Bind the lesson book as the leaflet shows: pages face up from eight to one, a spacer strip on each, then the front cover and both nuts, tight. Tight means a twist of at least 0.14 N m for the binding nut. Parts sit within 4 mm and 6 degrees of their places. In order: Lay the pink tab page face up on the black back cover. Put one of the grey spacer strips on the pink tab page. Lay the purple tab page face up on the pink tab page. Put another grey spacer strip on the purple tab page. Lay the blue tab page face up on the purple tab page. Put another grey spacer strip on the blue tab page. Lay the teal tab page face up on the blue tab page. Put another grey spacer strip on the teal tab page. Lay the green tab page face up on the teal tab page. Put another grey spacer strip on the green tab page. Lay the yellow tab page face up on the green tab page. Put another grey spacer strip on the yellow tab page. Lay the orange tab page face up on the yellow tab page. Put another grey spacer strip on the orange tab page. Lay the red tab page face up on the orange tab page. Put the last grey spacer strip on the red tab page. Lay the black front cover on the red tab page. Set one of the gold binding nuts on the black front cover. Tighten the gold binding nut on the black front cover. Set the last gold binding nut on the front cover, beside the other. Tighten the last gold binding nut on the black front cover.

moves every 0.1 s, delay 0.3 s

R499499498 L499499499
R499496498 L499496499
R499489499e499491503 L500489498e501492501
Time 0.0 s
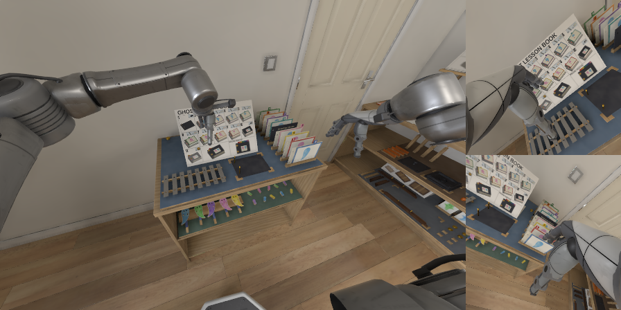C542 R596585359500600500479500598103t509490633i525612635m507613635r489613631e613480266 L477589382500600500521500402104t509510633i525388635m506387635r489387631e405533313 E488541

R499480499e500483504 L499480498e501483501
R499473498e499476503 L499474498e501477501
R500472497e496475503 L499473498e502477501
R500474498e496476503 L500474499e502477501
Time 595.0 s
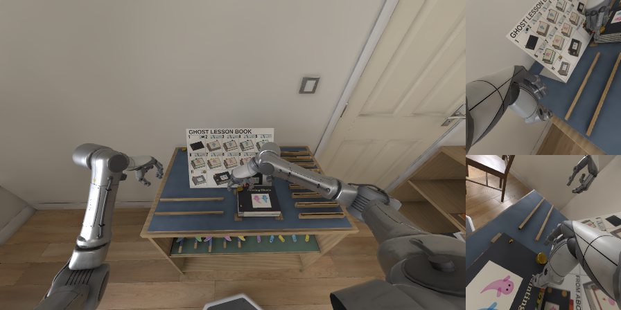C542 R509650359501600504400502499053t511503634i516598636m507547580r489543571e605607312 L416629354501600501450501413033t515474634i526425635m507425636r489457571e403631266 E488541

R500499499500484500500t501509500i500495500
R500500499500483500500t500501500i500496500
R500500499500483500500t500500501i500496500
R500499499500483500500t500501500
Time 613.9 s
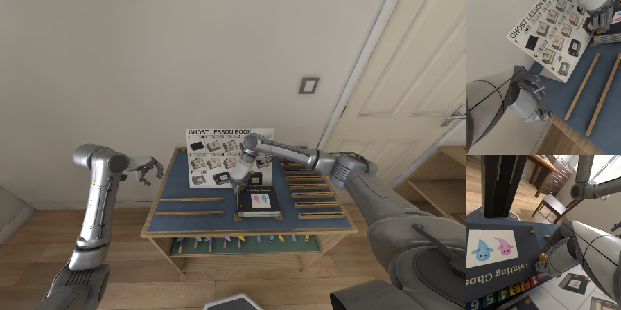C542 R509651359501600499434500425008t516532634i517566635m507547570r489545562e592591330 L416629354501600501450501413033t515474634i526425635m507425636r489457571e403632266 E488541

R498499500501506500500
R498499500500507500500
R498499500500507501500
R498499500501508501500
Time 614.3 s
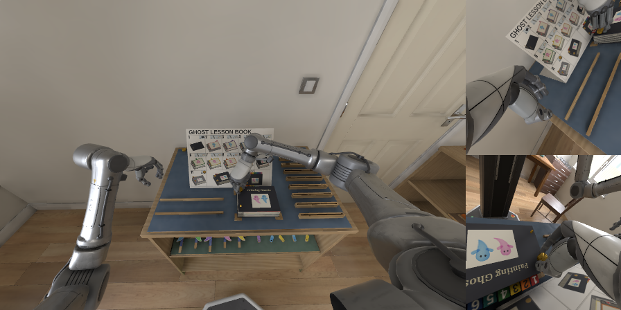C542 R509651359501600500432501427008t516533634i519566635m507548567r489547560e592591330 L416629354501600501450501413033t515474635i526425635m507425636r489457571e403631266 E488541

R499499500501508500500
R498499500501507500500
R498499501500507500500
R498499501500508500500t507527490i502476490
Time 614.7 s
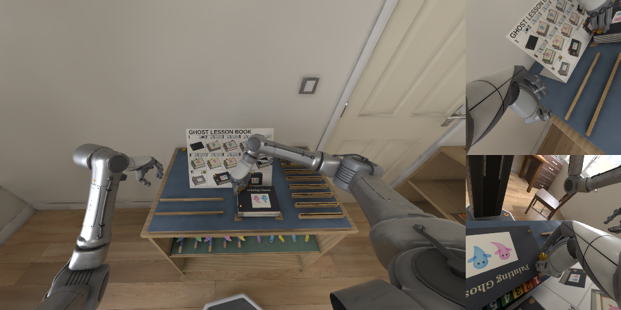C542 R509651359501600500425500434008t516533634i520566635m507548567r489547560e595591329 L416629354501600501450501413033t515474635i526425635m507425636r489457571e403631266 E488541

R499499500501508500500t507527490
R499499500501508501500t507527490i500475489
R499499499501507501500t507527490
R499499499500507500500t508527490
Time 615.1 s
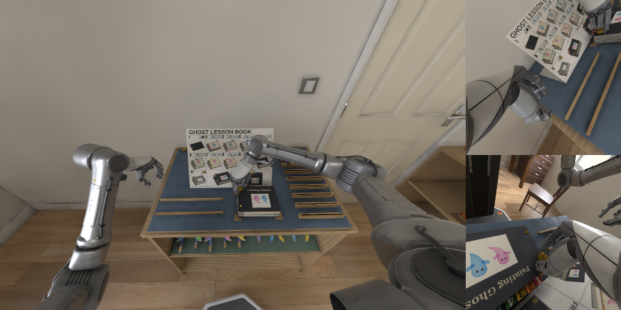C542 R509651359501600499418500442007t516533634i523566635m507548567r489547560e597592327 L416629354501600501450501413033t515474634i526425635m507425636r489457571e403631266 E488541

R499499500500507500500t508527490
R499499500500508500500t509527489
R499499500501508500500t509527489
R499499500501507500500t509527489
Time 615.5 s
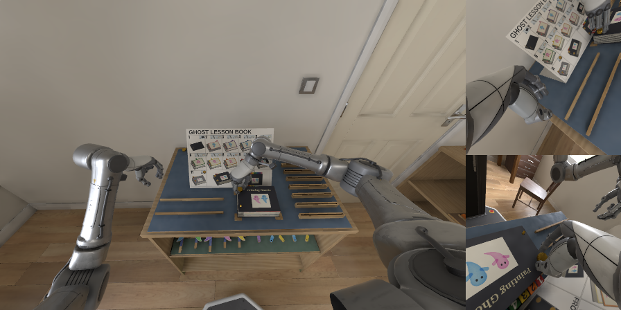C542 R509651359501600499413500451007t516533634i522566635m507548567r489547560e600593326 L416629354501600501450501413033t515474635i526425635m507425636r489457571e403631266 E488541

R499499500501507500500t510527489
R499499500500508500500t510527489
R499499500500507500500t510527490
Rt510528489
